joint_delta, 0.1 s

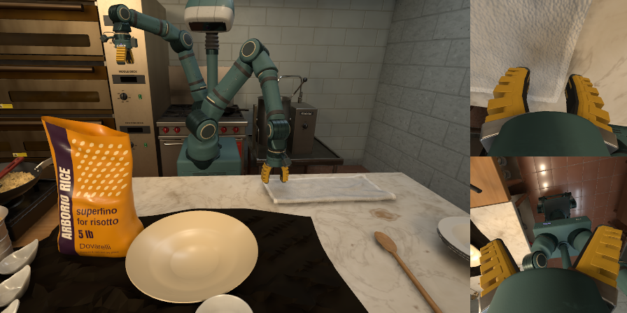R joints -44 19 6 77 -15 99 49, 390 48 448, 0 0 -100, 0 -100 0, 87. L joints 30 -39 -96 129 -44 37 -6, -224 414 49, 0 0 -100, 100 6 0, 49. Torso joints 128. Camera 5 1302 490, -8 -93 -36, -100 8 2

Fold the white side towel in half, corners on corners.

L496501498504497495502499
